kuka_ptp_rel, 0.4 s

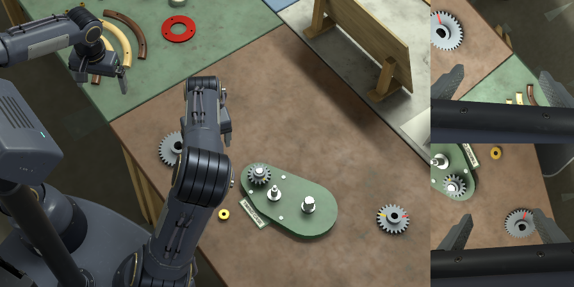R joints -28 20 -4 106 -19 64 -14, 398 -105 224, 0 0 -100, -74 68 0, 86. L joints -24 11 -17 105 -18 68 34, 402 215 250, 0 -1 -100, -32 95 -1, 108. Torso joints 537. Camera -258 -590 1569, 43 30 -85, 53 -85 -4

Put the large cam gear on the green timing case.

R: PTP_REL {A1 -0.98, A2 9.74, A3 4.11, A4 -5.96, A5 -1.04, A6 -2.10, A7 -7.84}
R: GRIP(79.0)
L: PTP_REL {A1 4.16, A2 -3.51, A3 -2.29, A4 0.80, A5 -0.94, A6 0.41, A7 -8.52}
